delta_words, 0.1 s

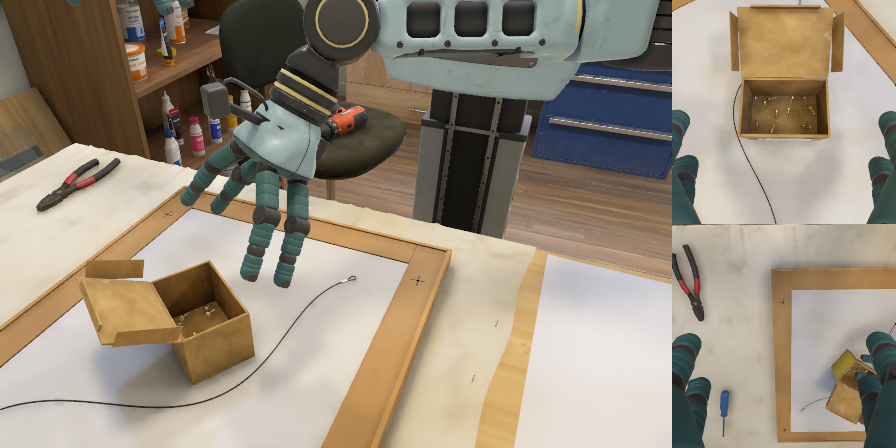R -239 118 631, 0 100 0, 92 0 -39, 112, tips 19 -66 131, 19 66 131, -19 66 131, -19 -66 131. L -101 295 406, -48 81 -33, -56 1 83, 112, tips 19 72 127, 19 -72 127, -19 -73 127, -19 73 127. Camera 437, 0 57 82, 100 0 0

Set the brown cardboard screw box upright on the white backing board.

R right 0 tipaway 0 L right 10 up 23 away 7 tipaway 0t500500500i500500500m500500500r500500500
